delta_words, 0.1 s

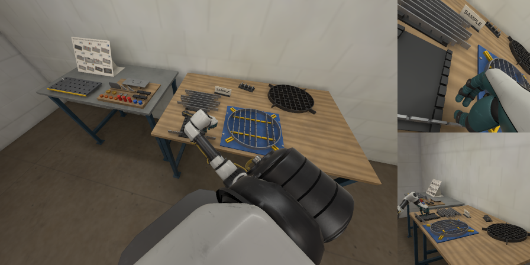R 49 627 512, 1 100 1, 48 -1 88, 12, tips 15 33 124, 24 60 126, 6 60 126, -10 41 66, -22 39 59. Base. Head -38 52. Camera 698, 0 79 61, 100 0 0

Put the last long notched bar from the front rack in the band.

R left 55 down 1 near 3 ccw 10 tipleft 1 open 1t500500500r500500500l500500500 B500500500
